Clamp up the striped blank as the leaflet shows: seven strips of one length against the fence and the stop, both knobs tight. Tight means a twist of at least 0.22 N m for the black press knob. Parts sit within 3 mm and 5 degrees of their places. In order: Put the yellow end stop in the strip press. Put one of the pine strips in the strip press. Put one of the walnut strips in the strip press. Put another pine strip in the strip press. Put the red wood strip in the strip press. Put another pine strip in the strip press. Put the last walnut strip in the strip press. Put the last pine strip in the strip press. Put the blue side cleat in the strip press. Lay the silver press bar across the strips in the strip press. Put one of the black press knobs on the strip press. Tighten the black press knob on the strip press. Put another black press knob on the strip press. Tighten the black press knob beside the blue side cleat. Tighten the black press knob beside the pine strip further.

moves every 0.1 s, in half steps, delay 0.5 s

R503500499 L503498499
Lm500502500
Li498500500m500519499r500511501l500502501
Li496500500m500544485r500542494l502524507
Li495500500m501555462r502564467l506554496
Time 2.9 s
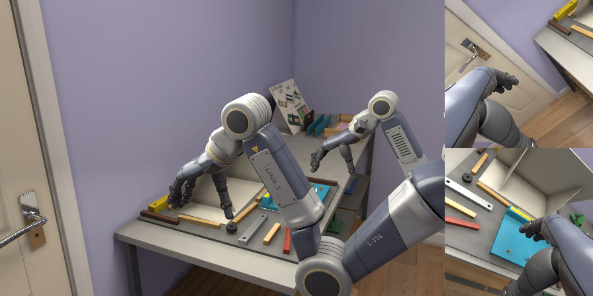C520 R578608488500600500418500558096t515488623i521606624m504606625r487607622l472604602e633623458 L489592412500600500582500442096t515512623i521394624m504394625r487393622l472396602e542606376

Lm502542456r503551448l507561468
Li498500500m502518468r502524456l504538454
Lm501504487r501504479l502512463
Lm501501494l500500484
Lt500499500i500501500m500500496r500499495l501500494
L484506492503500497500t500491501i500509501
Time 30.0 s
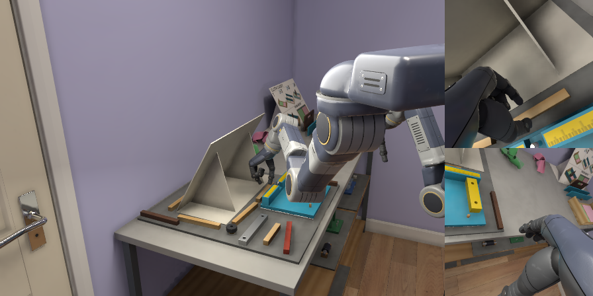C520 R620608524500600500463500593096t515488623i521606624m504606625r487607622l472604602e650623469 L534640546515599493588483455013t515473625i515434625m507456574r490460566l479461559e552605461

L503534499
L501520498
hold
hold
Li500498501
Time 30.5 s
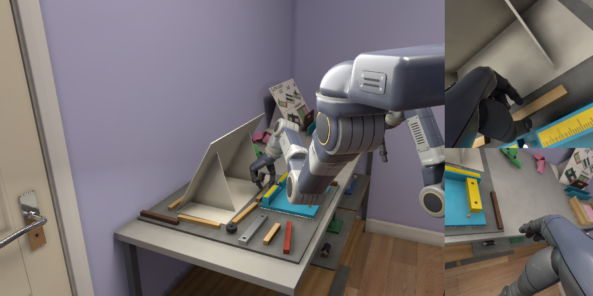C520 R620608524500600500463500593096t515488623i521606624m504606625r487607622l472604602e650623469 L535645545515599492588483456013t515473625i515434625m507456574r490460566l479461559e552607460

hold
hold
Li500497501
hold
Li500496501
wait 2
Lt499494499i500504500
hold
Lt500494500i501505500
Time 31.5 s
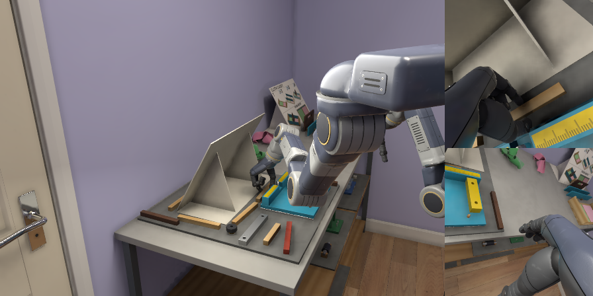C520 R620608524500600500463500593096t515488623i521606624m504606625r487607622l472604602e650623469 L535648546514599493588484456012t515473625i515435625m506456574r490460566l479461559e552607459

Li501506500
Lt500501500i500502500
Lt501493497i501508497m500500499r500500499l500500499
Lt502484494i503516493m500500497r500500497l500500497
Lt503477491i504521491l501500497
Lt502479492m500500497r500500497
Lm500500497r500500497l501499498
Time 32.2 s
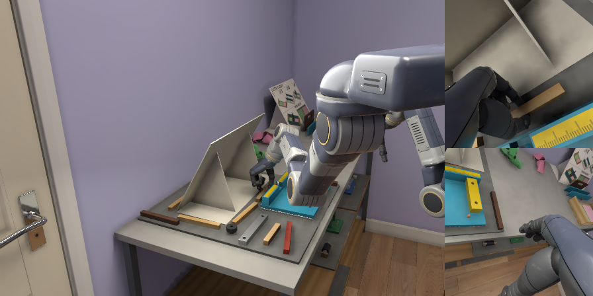C520 R620608524500600500463500593096t515488623i521606624m504606625r487607622l472604602e650623469 L535648546514599493588484456006t515468625i516439626m506456574r490460566l479461559e552607459

Lm500500497l500500498
Lt502480493m500500497r500500497l500500498
Lm500500497l500500498
Lm500500497r500499497l500499498
hold
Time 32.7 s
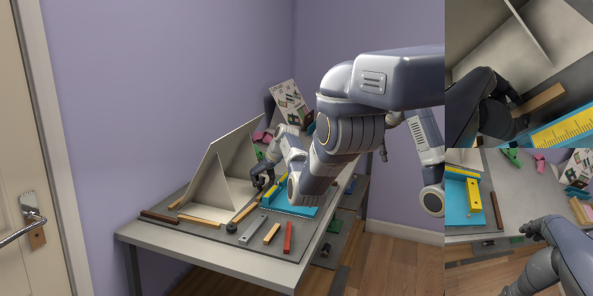C520 R620608524500600500463500593096t515488623i521606624m504606625r487607622l472604602e650623469 L535648546514599493588484456003t515466623i517441625m507456570r490460562l479461556e552607459

L501490496m500500497r500499498l500499498
L501466496
L502442494503502505500
L504426487505502510500m500499499r499499499l500499499
L525432477507502511500
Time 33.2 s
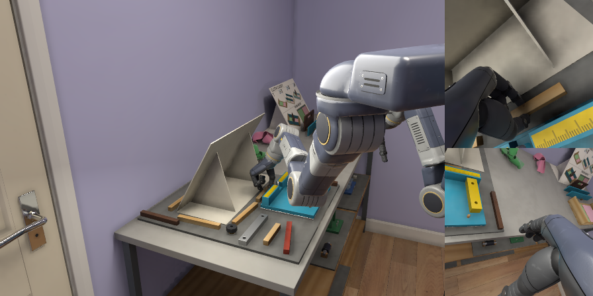C520 R620608524500600500463500593096t515488623i521606624m504606625r487607622l472604602e650623469 L535648546514599493588484456003t515466623i517441625m507456566r490459558l479460553e552607459

L551450466507502511500
L573476459504502508500
L585498460502502507500
L573516469
L546528481499500502500
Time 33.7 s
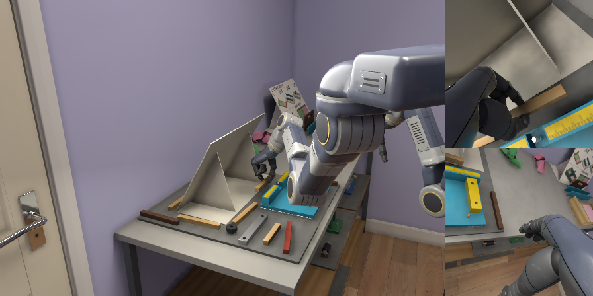C520 R620608525500600500463500593096t515488623i521606624m504606625r487607622l472604602e650623469 L536635544510599496588489455003t515466623i517441625m507455563r490458557l479459551e552607459

L520526490
hold
Lt503480493r500499499
hold
hold
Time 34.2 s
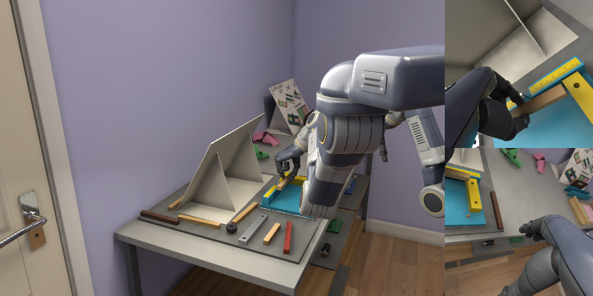C520 R620608524500600500463500593096t515488623i521606624m504606625r487607622l472604602e650623469 L555633535503600499588497453003t515466623i517441625m507455563r490458556l478458551e559613453

L499514496500494494500
L500528494499490489500
L499532496499494491500
L501528498t504480492
L502518501
L503506503
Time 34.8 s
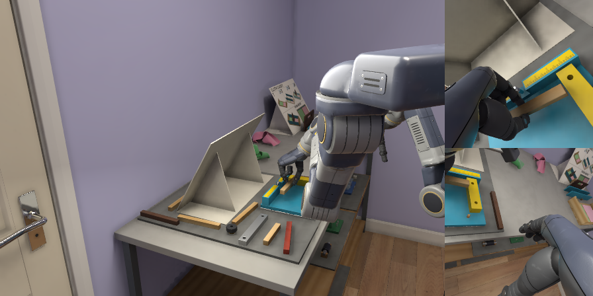C520 R620608525500600500463500593096t515488623i521606624m504606625r487607622l472604602e650623469 L556636534503600498588497453003t515466624i517441625m507455563r490457556l478458551e560614452

L504500501
hold
hold
Lt503485495i502515494
Lt501495499i500505499
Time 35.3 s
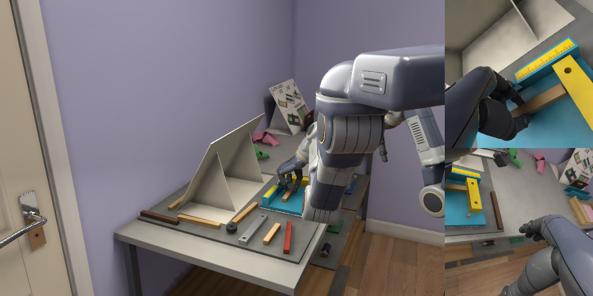C520 R620608525500600500463500593096t515488623i521606624m504606625r487607622l472604602e650623469 L557643534509600498590491457003t516466624i517440625m507455563r490457556l478458551e560615450

Lt500501500i500499500
Lt500502500i500498500
Lt500503500i500498500
hold
hold
Li500498500
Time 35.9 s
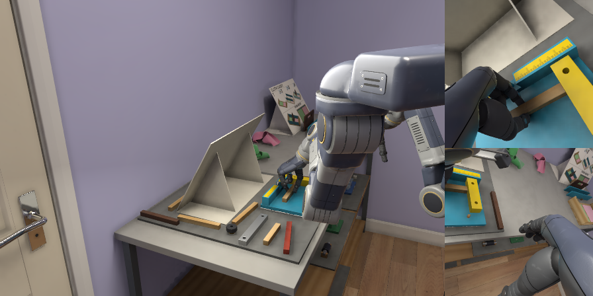C520 R620608524500600500463500593096t515488623i521606624m504606625r487607622l472604602e650623469 L557643534509600498590491457004t516466624i517440625m507455563r490457556l478458551e560614450

L499500497
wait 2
Li500498500
L501496496
L504482493
L512470489501502503500t500501500m500501503r500502502l500501502
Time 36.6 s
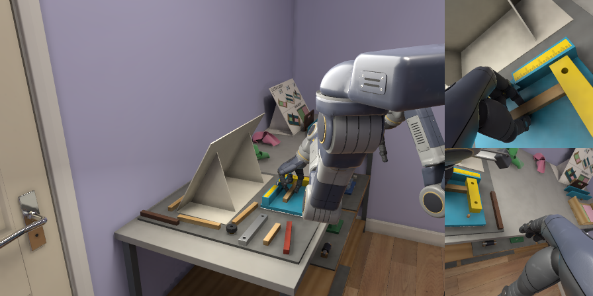C520 R620608525500600500463500593096t515488623i521606624m504606625r487607622l472604602e650623469 L557643534509600498590491457008t515469624i517437625m507455563r490457556l478458551e560614450

L528476473506506508500t500502500i499500500m500501506r500501504l500501503
L539494458507508511500l500501503
L533514464506506508500m500500506r500501506l501502505
L518526478503504505500t500501501m500500505l500500503
L499522496m500500505r500499503l500500503
L485512508i499500500m500500502r500500502l500500502
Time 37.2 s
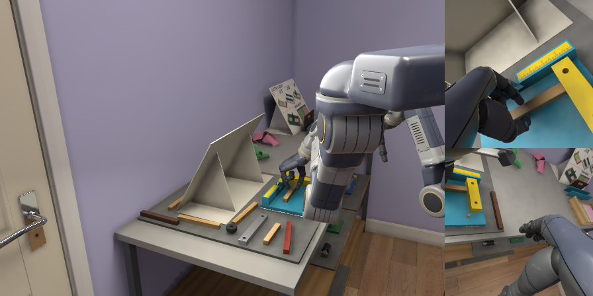C520 R620608525500600500463500593096t515488623i521606624m504606625r487607622l472604602e650623469 L559639533507600499590493456009t515469624i517435625m507456564r490458557l478459552e560614450

L477504511m499500502r500500502l500500502
L477502513
L475500513l500500501
L475500511r500501501l501501501
L485500508t500499499
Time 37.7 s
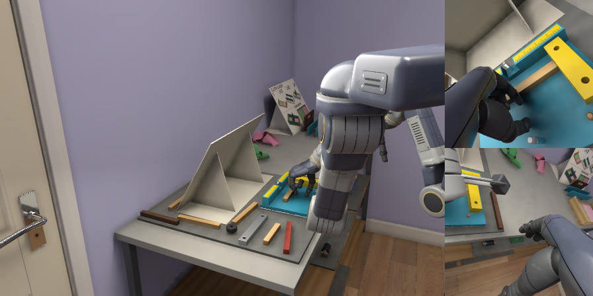C520 R620608524500600500463500593096t515488623i521606624m504606625r487607622l472604602e650623469 L564643527502600502588500452011t515472625i516435625m507456573r490459563l478460557e561619443

hold
hold
L499500497i500498501
hold
Ri499500500m500493500r500499500
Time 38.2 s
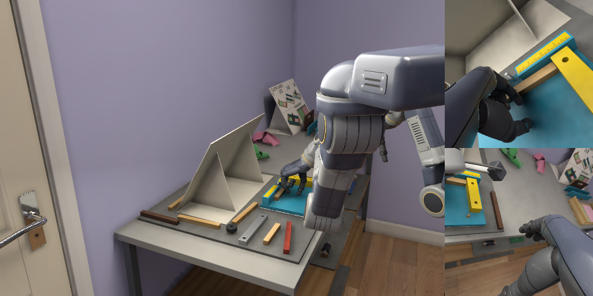C520 R620608524500600500463500593096t515488623i521606624m504606625r487607622l472604602e650623469 L558644531502600502588499452012t515472625i515435625m506456574r490460566l479461559e560618445

Ri497500500m500467494r500480501l501492504
Ri495500500m501445473r501448487l503463506 Li499497501
Ri495500500m502449457r502437457l507439486
Rm502472460r502458447l506446460 Li499497500
Rm501491478r502486460l505473455
Rm501497492r501499487l501496473 Li499497500
Rm500499495r500500498l500500491
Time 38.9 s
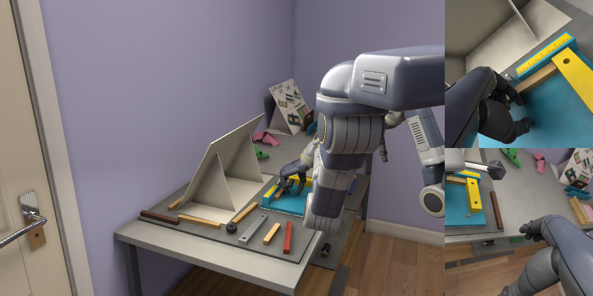C520 R620608524500600500463500593096t515488623i520606624m504595625r487602622l472603603e650623469 L557644531502600502588500452010t515471624i516436625m506456574r490460566l479461559e560618445

Rm500500496r500500498 Li499496501
Rr500500498l500500498
Rr500500498
Rt500504501i500491502r500500498l500501497
Rt500512502i500483502 L504500495
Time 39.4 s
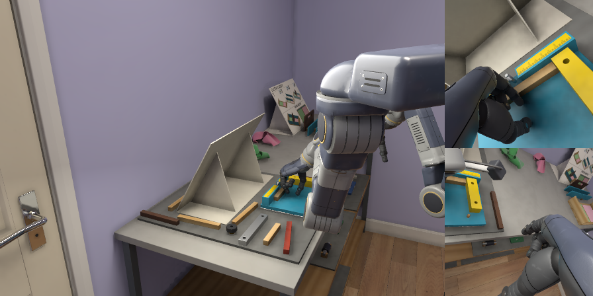C520 R620608524500600500463500593072t515488623i515605624m506543578r490540569l479539565e650623469 L557644531502600502588500452011t515471624i515436625m506456574r490460566l479461559e560618445

Rt500511501i500484501 L509494492
Rt500513500i500489500 L509478492i500497500
Rt500510500i500489500 L505458491502502501500i500500499
Rt500511500i500488500 L491452476501508503500i500502499
R498500499500502500500t500512500i500489500 L473458453503518503500
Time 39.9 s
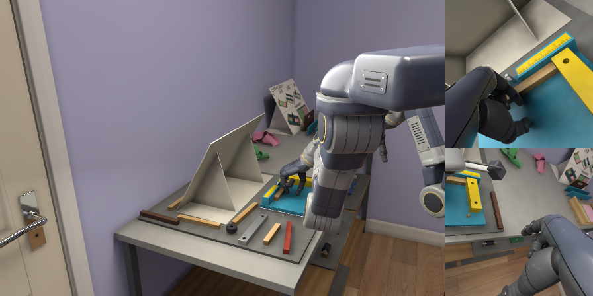C520 R620608524500600500463500593067t515490624i515600625m506543575r490540567l479539560e650623469 L557644531502600502588500452011t515471624i515435626m506456574r490460566l479461559e560618445

R487510515500510500500t500511500i500489500 L453462426505530504500
R470524532500520500500t500510500i500494500 L436462405506538506500
R457538553500532500500t500509500i500495500 L431466395506542506500
R450548568500540500500t500502499i500494499 L432470393506544506500
R446554575500544500500t501512497i502484496m500500498r500500498l500500498 L434470394506544508500
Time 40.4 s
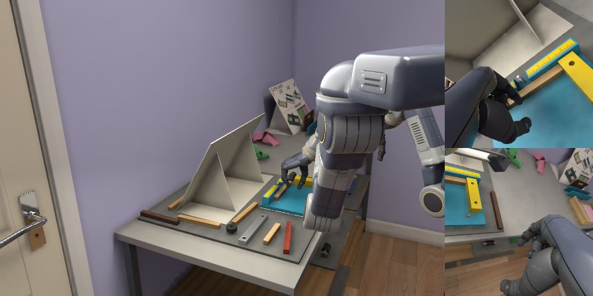C520 R620608525500600500463500593037t515509625i515578626m506543575r490540566l479539559e650623469 L557635527501600503586501448012t515471624i515434625m506456574r490460566l479461559e559618444

R443556576502546501500t500501500i500498500m500501500r500500501l501500500 L435468397506544508500
R441556577502546501500t501512498i501492498m500500498r500500499l501500499 L435472397506544508500
R441556577502548501500t499498501i498509502m500500501r500500501l500500501 L439474398506542508500
R440552573504550501500 L453478419506534506500
R441546569504548499500 L468484445505524504500
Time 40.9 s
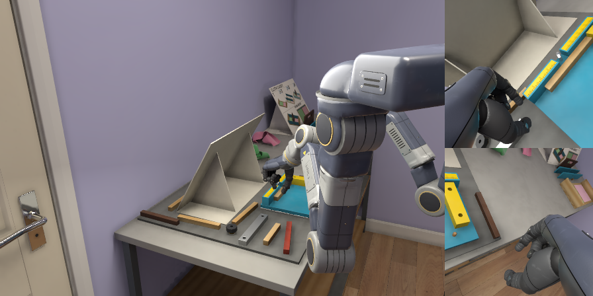C520 R610618538500600498490502599019t515521624i515568625m506543574r490540566l479539559e647622471 L539626501498600510560509420011t515471624i515434625m506456574r490460566l479461559e556626417

R458542551503536499500i500503500 L483492469501514503500
R477536530502524501500
R492520512
R501504503 L504498499
R503498499502500501500
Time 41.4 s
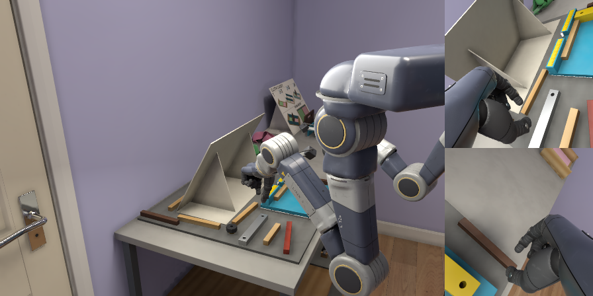C520 R593633559500600499534501594015t515526624i515568625m506543574r490540566l478539559e636615481 L523619476496598517527518405011t515471624i515434625m506456574r490460566l479461559e566626400

hold
hold
hold
hold
L503500499
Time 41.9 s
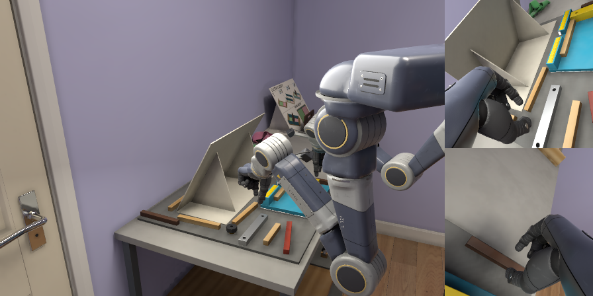C520 R588640566500600500548500588017t515525624i515569625m506543574r490540566l478539559e628609487 L522618473496598518523518404011t515471624i515434625m506456574r490460566l479461559e567626401

hold
hold
R501516498
R501534498
R501540498
R501534498
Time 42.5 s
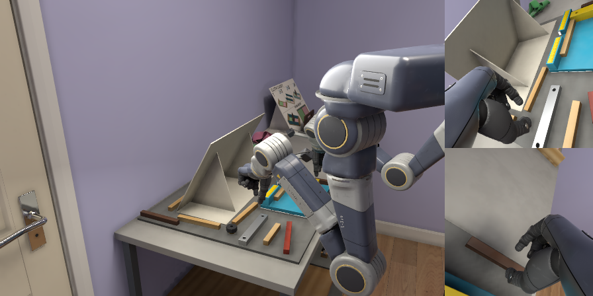C520 R588640566500600500548500588017t515525624i515569625m506543574r490540566l478539559e628609487 L522618474496598517523518404011t515471624i515434625m506456574r490460566l479461559e567626401

R501518498
R501504498
hold
hold
hold
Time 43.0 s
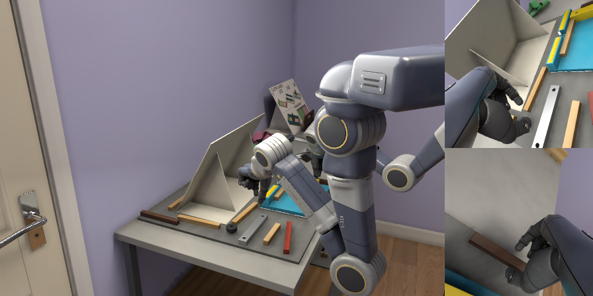C520 R588646566500600500548500588017t515525624i515569625m506543574r490540566l478539559e629610486 L522618474496598517523518404011t515471624i515434625m506456574r490460566l479461559e567626401

hold
hold
R503496499
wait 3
Rt500505500i500496500
hold
Ri500496500
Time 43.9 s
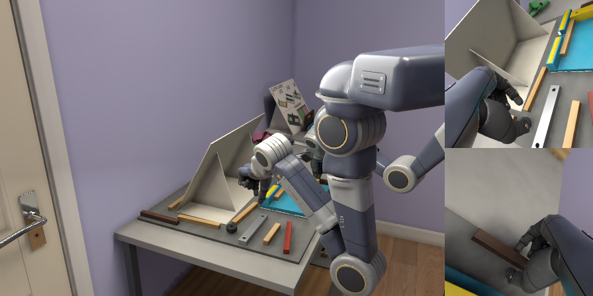C520 R588648566500600500548500588017t515525624i515569625m506543574r490540566l478539559e629611485 L522618474496598517523518404011t515471624i515434625m506456574r490460566l479461559e567626401

Rt500504500i500496500
Ri500496500
Rt500503500i500496500
Rt500503500i500495500
Rt500503500i500495500
Rt500499500i500499500
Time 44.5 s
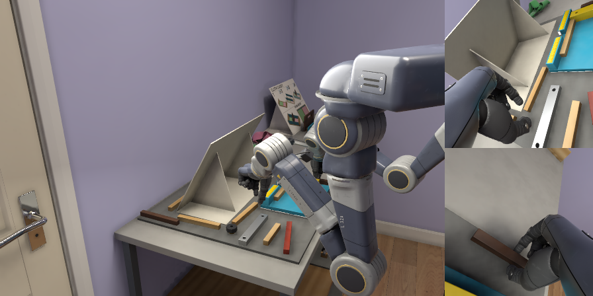C520 R588648566500600500548500588010t515529624i516566625m506543574r490540566l478539559e629611485 L522618474496598517523518404011t515471624i515434625m506456574r490460566l479461559e567626401

Rt500507498i501492497m500500499r500500499l501500499
Rt502516495i503484494m500500497r500500497l501500497
Rt503523491i504479491
Rm500500497r500500497
Rt502522492m500500497r500500497l501500498
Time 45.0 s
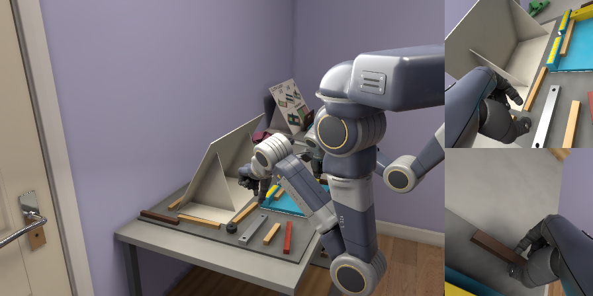C520 R588648566500600500548500588005t515532624i515561626m506543574r490540566l478539559e629611485 L522618474496598517523518404011t515471624i515434625m506456574r490460566l479461559e567626401

R500484494500498500500i502479491m500500497l501500498
R496454488500492500500t503521492m500500497r500500497l500500498
R482432477500474500500m500500497r500500497l500500498
R466426462500450500500
R457434450502434501500t505521492m500500497r500501498l500501498
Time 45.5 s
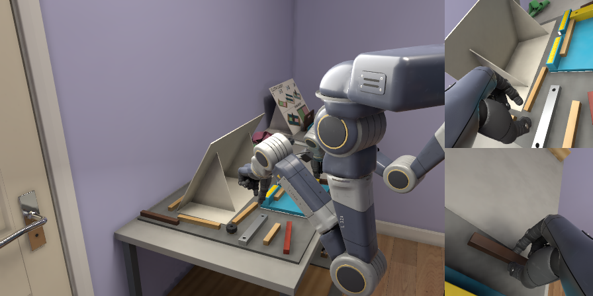C520 R588648566500600500548500588002t515534624i518559625m506543571r490540562l479539556e629611485 L522618474496598517523518404011t515471624i515434625m506456574r490460566l479461559e567626401

R454448447502430501500
R455466445500428500500
R455480445500428500500t506521492m500501498r499501499l500501499
R455492445501428503500
R457502446501428503500
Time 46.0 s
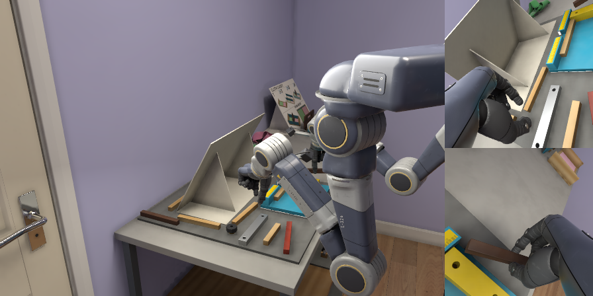C520 R582633559500600500522500598002t514535624i519559625m506544566r490540559l479539553e630612484 L522618474496598517523518404011t515471624i515434625m506456574r490460566l479461559e567626401

R456514448500428500500t506521492r500501499l500501499
R454524447500428500500
R459530453501438503500
R470538463501452503500
R483532475499470502500
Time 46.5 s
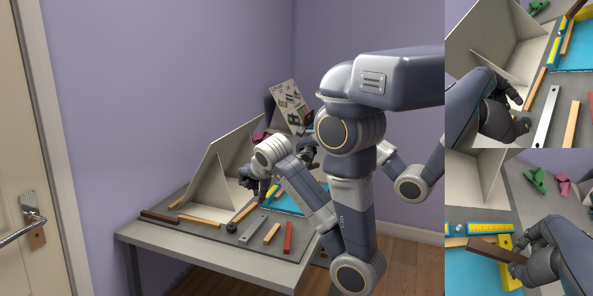C520 R569627544499600502455498589002t515535624i519559625m506545563r490541557l478541552e635616480 L522618474496598517523518404011t515471624i515434625m506456574r490460566l479461559e567626401

R493514489499488502500
hold
hold
R505512504495508503500
R508524507492514504500
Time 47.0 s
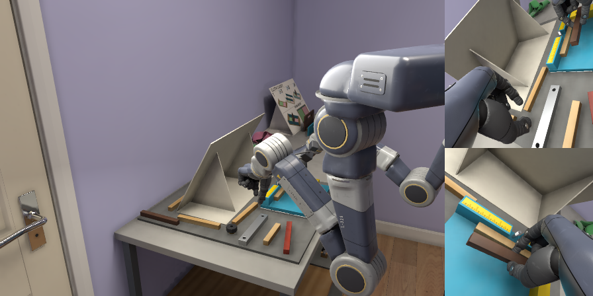C520 R558635532498600502414497550003t517534624i519559625m506545563r490542556l478542551e638618478 L522618474496598517523518404011t515471624i515434625m506456574r490460566l479461559e567626401

R506528506495510503500t505521492r500501499
R503526503
R504518501
R505508504
hold
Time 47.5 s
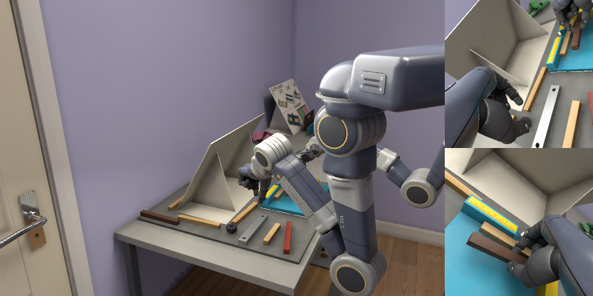C520 R558638532496600499414497551003t517534624i519559625m506545563r490542556l478542551e639618477 L522618474496598517523518404011t515471624i515434625m506456574r490460566l479461559e567626401

hold
hold
Rt502511497i499488496
Rt499500500i500499500
Rt500498500i500501500
